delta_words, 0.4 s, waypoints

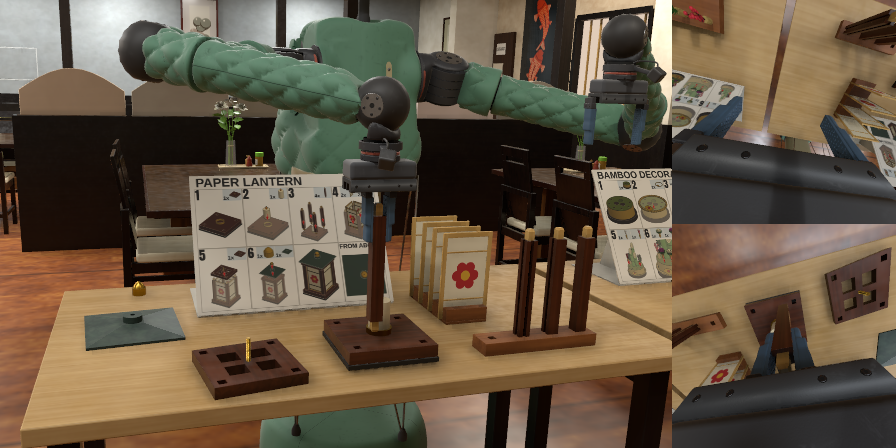R 74 244 1061, 0 100 1, -96 0 -28, 21. L 585 106 1408, 0 100 0, -96 0 -30, 110. Base. Camera 473, 1 21 98, 100 -3 0

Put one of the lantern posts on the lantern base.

R left 25 down 9 near 8 tipaway 0 close 21 L right 0 tipaway 0 B500500500
